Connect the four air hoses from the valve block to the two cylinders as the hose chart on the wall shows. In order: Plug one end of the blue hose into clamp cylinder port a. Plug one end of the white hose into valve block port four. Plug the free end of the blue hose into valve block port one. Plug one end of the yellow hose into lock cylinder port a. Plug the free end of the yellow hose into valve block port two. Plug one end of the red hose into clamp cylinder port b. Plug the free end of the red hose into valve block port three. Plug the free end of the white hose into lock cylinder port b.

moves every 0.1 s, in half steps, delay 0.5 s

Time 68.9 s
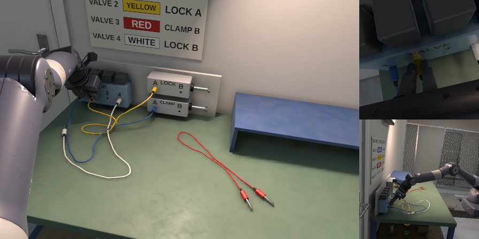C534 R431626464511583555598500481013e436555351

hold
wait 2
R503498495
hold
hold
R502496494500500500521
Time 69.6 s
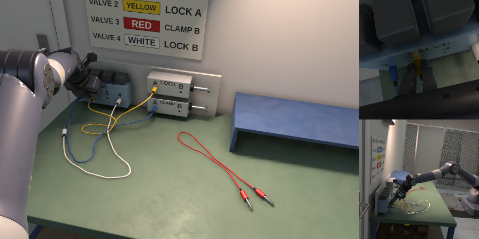C534 R431626464511582556598500481013e437552351

hold
hold
R501500498
R501498498
R501484496
R500468490
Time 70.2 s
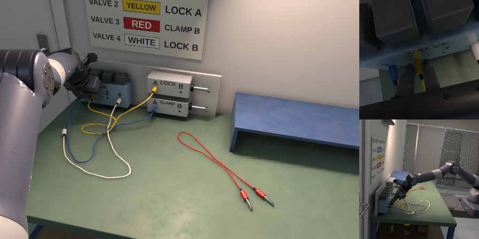C534 R431626463510582556598500481022e437552351

R500440483
R502418477500502500500
R511404466500508500500
R522410459498516499500
R535428454500524500500
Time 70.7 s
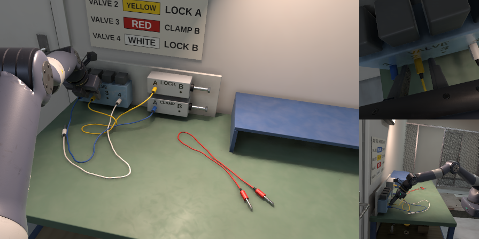C534 R431624463510582556598500481034e437551350

R547452450500530500500
R559480451500534500500
R562498453500538500500
R564510454498538499500
R563512456498538499500
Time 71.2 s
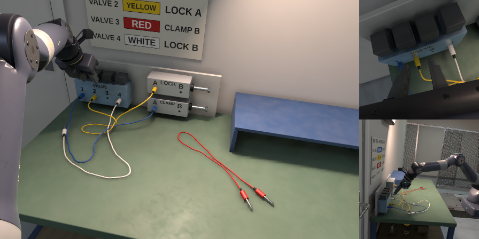C534 R433602455515582555596500473034e437536342

R564512454500538500500
R562512453500538500500
R564512454500538500500
R563512456500538500500
R563512456500538500500
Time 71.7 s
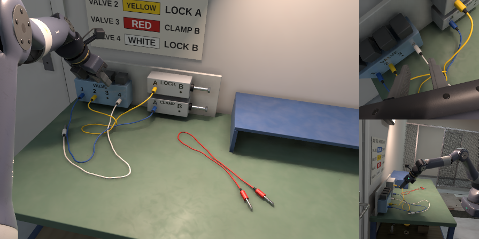C534 R449600443533582547583499444034e440526335

R561512455500538500500
R561512455499538502500
R563512456499536502500
R564512454500538500500
R565512453500538500500
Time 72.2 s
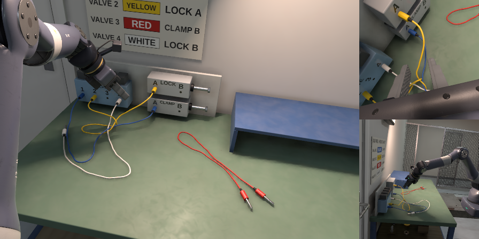C534 R466604431547582533557500418034e444524333

R561512455500538500500
R564512454498538499500
R563512456498538499500
R564512454500538500500
R563512456500538500500
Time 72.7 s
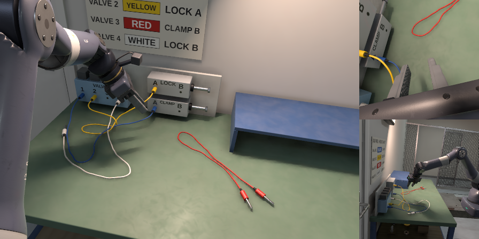C534 R482607419555582515525500403034e449523334

R561512455500538500500
R562512453500538500500
R562512453500536500500
R563512456500536500500
R563512456500536500500
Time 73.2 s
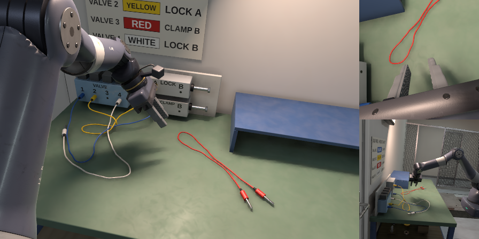C534 R499611407557582494490500401034e456525335

R564512454500538500500
R561512455500538500500
R561512455500538500500
R563512456500538500500
R564512454500536500500
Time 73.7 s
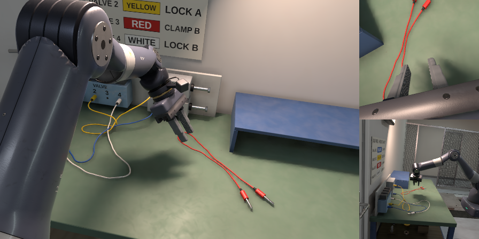C534 R516615395552582475456500410034e466529337

R561514455500536500500
R558518453500534500500
R554524455500530500500
R546526459500524500500
R535526464501518498500
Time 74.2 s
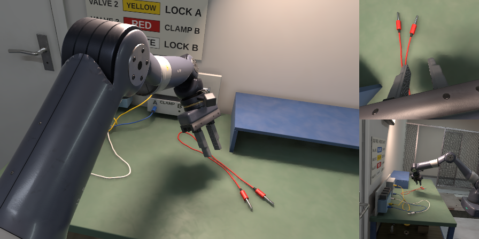C534 R532618384539582458427500432034e478535337

R523528470501512498500
R517526475500506500500
R511520484
R505510489
hold
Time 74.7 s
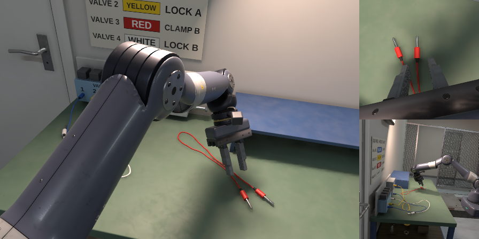C534 R547624372526582449411500454034e490542336

hold
hold
hold
hold
R498500499
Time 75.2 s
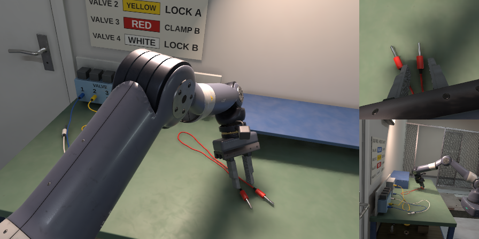C534 R550630367524582448409500458034e494544335

R497500500
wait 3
R500508493500500500503
R501520488500498500500
R503526485500498500497
R506522485500498500500
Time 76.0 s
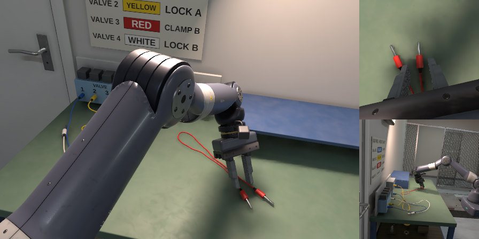C534 R550630368524582448409500458034e494545335

R506516487
R502510490
hold
hold
hold
R498498499500500500468
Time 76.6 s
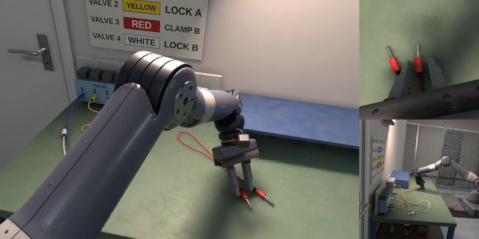C534 R551635365525582448410500457032e495545335

hold
hold
hold
hold
hold
R501494498
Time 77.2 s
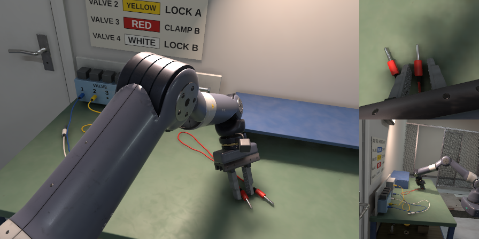C534 R551636364525582448410500457026e495545335

R501484498
R496466502
R489450509
R485450514
R485462514
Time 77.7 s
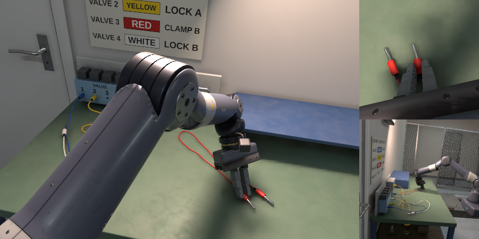C534 R551636364525582448410500457012e495545335

R489476509
R494486505
R497492500
hold
hold
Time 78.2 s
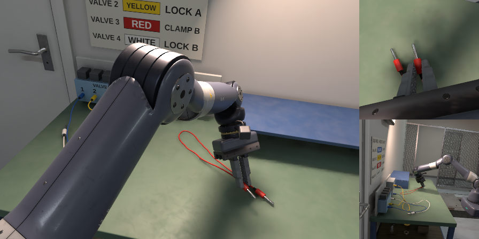C534 R549627366525582448410500456012e493541334

hold
R496498502501494498500
R491496509501488498500
R485492518501478498500
R482492526500470500500
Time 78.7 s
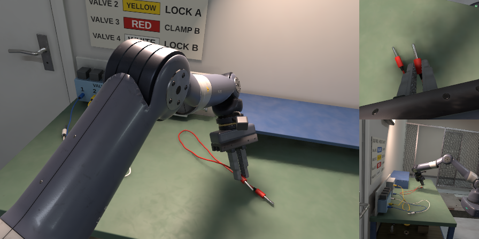C534 R548624368525582448410500457012e492541334

R478492531500466500500
R476490534500462500500
R476490534500460500500
R474492533500460500500
R477492533502462501500
R477492533502462501500
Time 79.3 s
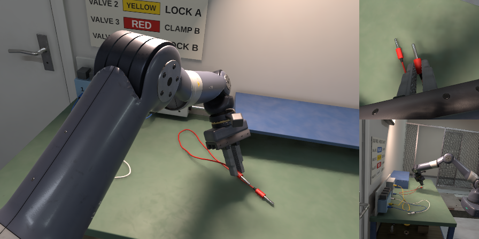C534 R545623372533582453418500443012e488538334

R477490533501462498500
R474492533501462498500
R477492533500462500500
R477492533500460500500
R477492533500462500500
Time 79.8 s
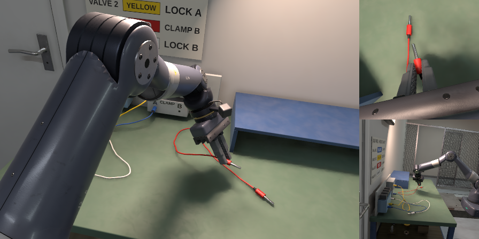C534 R539621382547582467443500418012e480532334

R477494533500462500500
R476494534502462501500
R477492533502462501500
R477492533500460500500
R477494533500462500500
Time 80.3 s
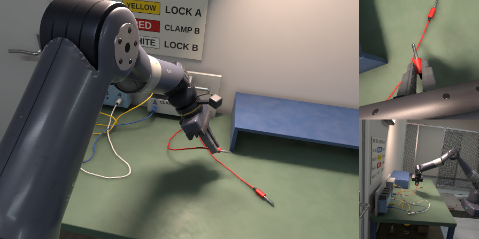C534 R533620391556582487476500403012e474527332

R477494533500462500500
R478496531500462500500
R478496531500462500500
R477496533502462501500
R477496533500462500500
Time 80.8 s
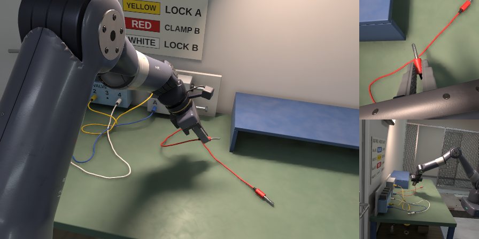C534 R527618401557582507513500401012e471523330

R477498533500462500500
R477498533500460500500
R477500533500460500500
R479500534500462500500
R479500534500462500500
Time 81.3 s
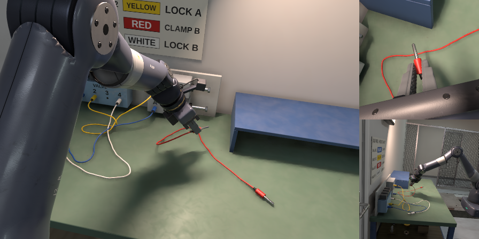C534 R520618410550582527547500412012e469521329

R478498531500462500500
R477500533500460500500
R478506536500460500500
R479512534500462500500
R483522532500468500500
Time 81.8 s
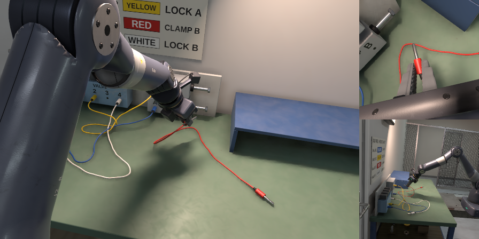C534 R514618420538583542575499434012e470522329

R488530528500476500500
R492532521500484500500
R497530515500490500500
R500522507
R500512503
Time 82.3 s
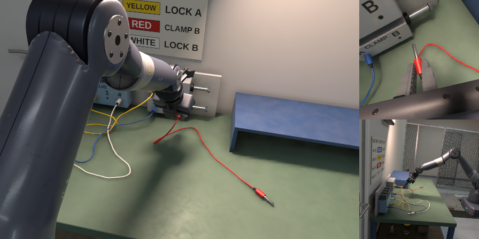C534 R508620430520583552594499465012e472526332

R500504500
hold
hold
hold
R500496507500498500500
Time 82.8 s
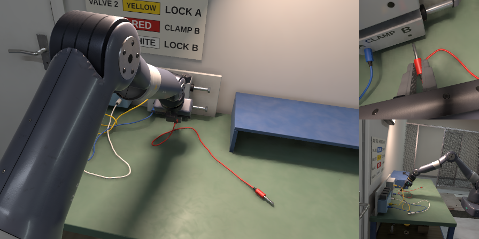C534 R506628436512583554598499478012e475533337

R500496514
R500498517
R502498514
R502498514
R504498515
R503498520
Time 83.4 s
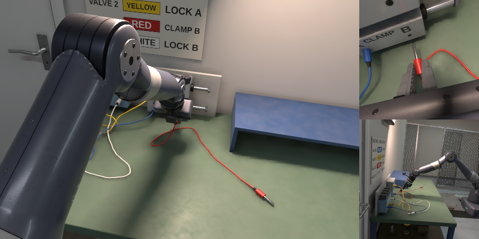C534 R506628437512583554598499479012e475534338

R506496523502500501500
R505498528
R506498526
R506498526
R504498525
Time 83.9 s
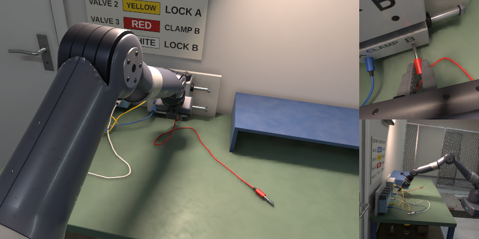C534 R507629441512583554598499479012e475538340

R505498518
R502498511
hold
hold
R501498506
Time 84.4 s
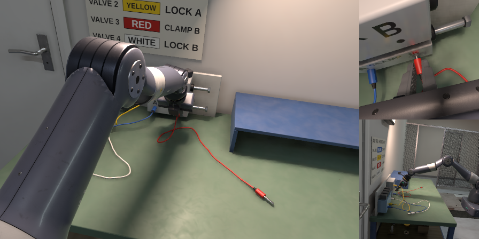C534 R508628447511584553598500479012e476544343

R500498500
R500498497
R501498496
hold
hold
R500498497500500500522
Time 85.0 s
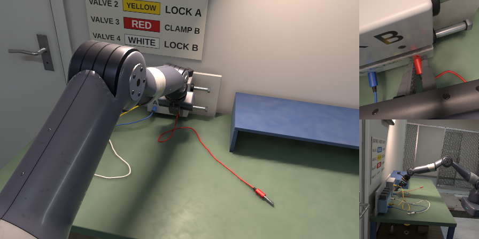C534 R508628448511584553598500479012e476545344

hold
hold
R500498497
R500498497
hold
R501490496
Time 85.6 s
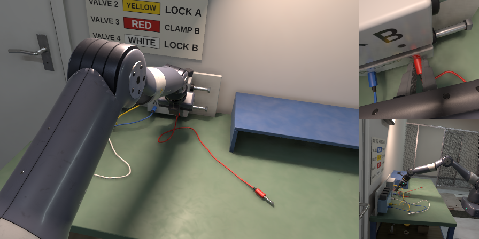C534 R508629448511583554598500479013e476544344

R499478492
R499454484
R500428476500504500500
R504416463500512500500
R511420454500520500500
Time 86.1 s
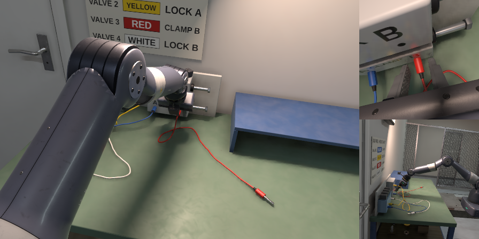C534 R508628447512583554598500479034e476544343

R517436451500528500500
R524462451500534500500
R528486456500538500500
R530500457500538500500
R530508457500538500500
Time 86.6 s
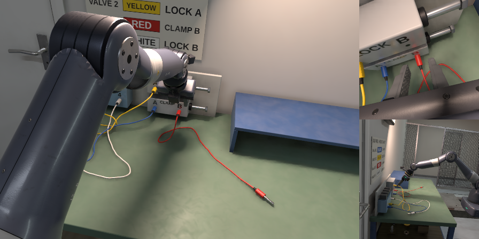C534 R509613441515583554596500473034e474533337

R529510459500538500500
R529512459500540500500
R530510460500540500500
R529510459500538500500
R530510457500538500500
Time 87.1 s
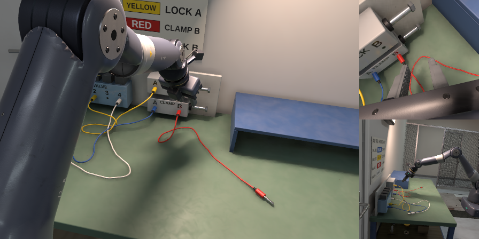C534 R515606429531583546583500444034e471523330

R529510459500538500500
R530510460500538500500
R532510459501540498500
R532510459501538498500
R529510459500538500500
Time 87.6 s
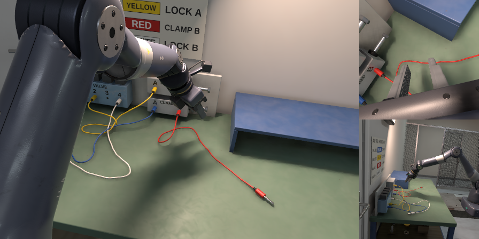C534 R523610419546583532557500418034e471522329

R529510459500538500500
R529510459500538500500
R529510459500538500500
R529510459500538500500
R530510460500538500500
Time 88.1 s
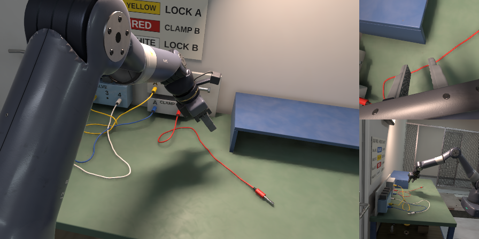C534 R532613408555582514525500403034e473524330

R530510460498538499500
R529510459498538499500
R530510457500538500500
R530510457500538500500
R529510459500538500500
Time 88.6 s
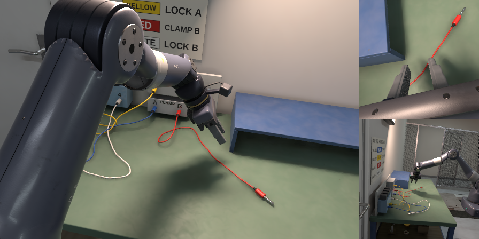C534 R539616397557582494489500401034e476527332

R530510460500538500500
R532512459500538500500
R532518454500538500500
R532522454498534499500
R530526460498526499500
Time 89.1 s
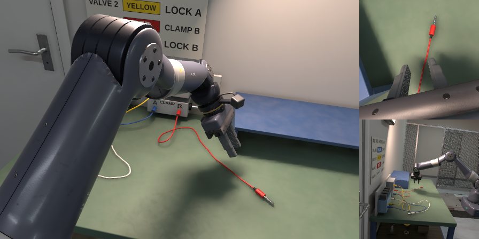C534 R547619387551582474454500411034e482533334

R526530467500518500500
R520530472500512500500
R515524479500506500500
R509516487
hold
